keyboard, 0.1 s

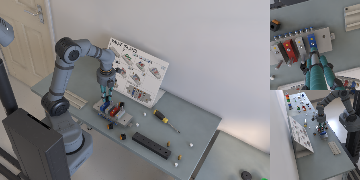R -82 1123 1084, 0 100 0, -100 0 7, 24. Base. Camera 2087, 5 69 72, 100 -7 0

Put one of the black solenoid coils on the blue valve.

> f3 x6
